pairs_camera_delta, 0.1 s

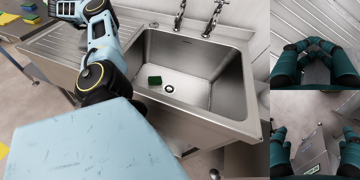R 428 300 107, 0 60 80, -34 -75 56, 112, tips 19 -66 131, 19 66 131, -19 66 131, -19 -66 131. L -308 -408 747, 19 -25 95, 93 -25 -26, 0, tips 19 3 132, 19 -7 133, -19 -5 132, -19 11 133. Camera 1298, 0 -59 -80

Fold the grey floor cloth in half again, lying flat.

R: position x=+0 y=+0 z=+0 rotation rx=+0.1 ry=+0.0 rz=+0.1 thumb thumb_x=+0 thumb_y=+0 thumb_z=+0 index index_x=+0 index_y=+0 index_z=+0 middle middle_x=+0 middle_y=+0 middle_z=+0 ring ring_x=+0 ring_y=+0 ring_z=+0 | L: position x=+3 y=-9 z=-13 rotation rx=+0.5 ry=+0.4 rz=-0.3 thumb thumb_x=+0 thumb_y=-17 thumb_z=-10 index index_x=+0 index_y=+27 index_z=-16 middle middle_x=+0 middle_y=+26 middle_z=-16 ring ring_x=+0 ring_y=-28 ring_z=-15
